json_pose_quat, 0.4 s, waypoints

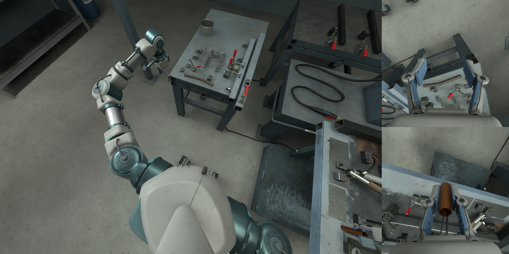R 212 -579 374, -1 0 -100, 91 41 -1, 19. L 528 434 352, 0 0 -100, 35 94 0, 70. Base. Camera 95 28 952, 33 17 -93, 47 -88 0
{"right": {"position": [0.212, -0.579, 0.374], "rotation": [0.004, -0.543, -0.840, 0.004], "gripper": 0.019}, "left": {"position": [0.528, 0.434, 0.352], "rotation": [0.002, 0.178, 0.984, 0.000], "gripper": 0.070}, "base": [0.000, 0.000, 0.000]}

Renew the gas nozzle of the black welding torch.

{"right": {"position": [0.213, -0.578, 0.374], "rotation": [0.005, -0.543, -0.840, 0.004], "gripper": 0.000}, "left": {"position": [0.529, 0.435, 0.351], "rotation": [0.001, 0.178, 0.984, 0.000]}, "base": [0.096, 0.000, -0.219]}
